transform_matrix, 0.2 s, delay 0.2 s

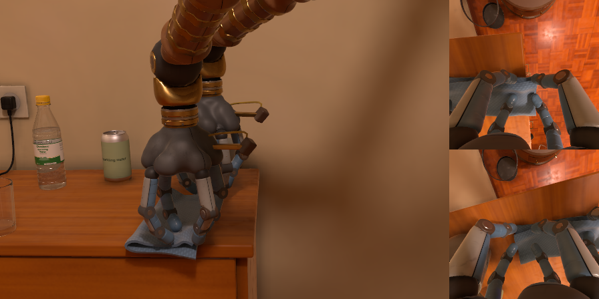R 580 -273 50, 0 0 -100, 86 51 0, 50, tips 0 -35 179, 35 0 179, 0 35 179, -34 0 179. L 601 -88 28, -1 0 -100, -65 76 1, 50, tips 0 34 179, 35 0 178, 0 -35 179, -35 0 179. Camera 456 726 369, 9 -97 -24, -100 -9 -3
right matrix: -0.512 0.859 0.004 0.580 0.859 0.512 0.002 -0.273 0.000 0.005 -1.000 0.050; gripper: 0.050; thumb: 0.000 -0.035 0.179; index: 0.035 0.000 0.179; middle: 0.000 0.035 0.179; ring: -0.034 0.000 0.179
left matrix: -0.760 -0.649 -0.006 0.601 -0.649 0.760 0.001 -0.088 0.004 0.005 -1.000 0.028; gripper: 0.050; thumb: 0.000 0.034 0.179; index: 0.035 0.000 0.178; middle: 0.000 -0.035 0.179; ring: -0.035 0.000 0.179

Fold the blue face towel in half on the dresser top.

right matrix: -0.512 0.859 0.002 0.580 0.859 0.512 0.002 -0.273 0.000 0.003 -1.000 0.052; middle: 0.000 0.036 0.179
left matrix: -0.761 -0.649 -0.006 0.601 -0.649 0.761 0.001 -0.088 0.004 0.005 -1.000 0.028; index: 0.034 0.000 0.178; middle: 0.000 -0.035 0.178
